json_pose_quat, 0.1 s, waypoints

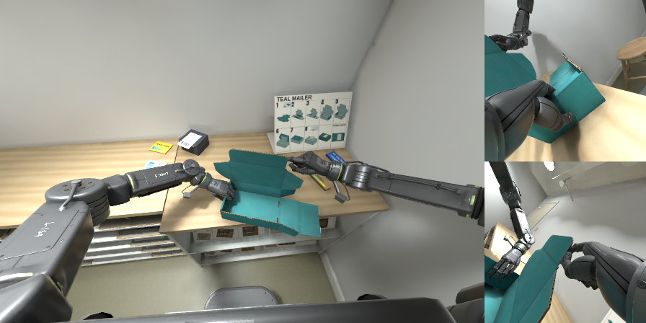R 478 -191 1078, 36 65 -67, 33 59 74, 0, tips 28 65 79, 24 92 102, 4 33 54, -9 32 49, -18 31 46. L 467 46 895, -6 -24 -97, 26 93 -25, 4, tips 13 -35 103, 17 -51 104, 3 -51 104, -11 -52 101, -23 -54 91. Base. Head -3 48. Camera 132 -6 1510, 67 -3 -74, -5 -100 0
{"right": {"position": [0.478, -0.191, 1.078], "rotation": [0.102, 0.230, 0.885, 0.392], "gripper": 0.000, "thumb": [0.028, 0.065, 0.079], "index": [0.024, 0.092, 0.102], "middle": [0.004, 0.033, 0.054], "ring": [-0.009, 0.032, 0.049], "little": [-0.018, 0.031, 0.046]}, "left": {"position": [0.467, 0.046, 0.895], "rotation": [0.015, -0.135, -0.983, 0.123], "gripper": 0.004, "thumb": [0.013, -0.035, 0.103], "index": [0.017, -0.051, 0.104], "middle": [0.003, -0.051, 0.104], "ring": [-0.011, -0.052, 0.101], "little": [-0.023, -0.054, 0.091]}, "base": [0.000, 0.000, 0.000], "head": [-0.052, 0.837]}

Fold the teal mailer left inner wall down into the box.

{"right": {"position": [0.479, -0.192, 1.078], "thumb": [0.028, 0.066, 0.079], "index": [0.025, 0.091, 0.102]}, "left": {"position": [0.467, 0.046, 0.892], "rotation": [0.011, -0.136, -0.988, 0.074], "gripper": 0.001, "thumb": [0.016, -0.057, 0.090], "index": [0.017, -0.036, 0.098], "middle": [0.003, -0.046, 0.102], "ring": [-0.010, -0.050, 0.101], "little": [-0.023, -0.052, 0.091]}, "head": [-0.055, 0.837]}
